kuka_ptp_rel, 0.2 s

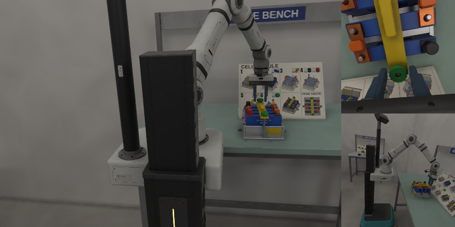R joints 31 39 94 0 47 154, 556 -298 126, 0 0 -100, 8 100 0, 38. Torso joints 573. Base. Camera -898 -154 532, 93 20 -31, 19 -98 -6

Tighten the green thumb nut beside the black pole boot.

PTP_REL {A1 0.01, A2 -0.01, A3 0.03, A4 0.04, A5 -0.10, A6 -25.53}
GRIP(43.7)
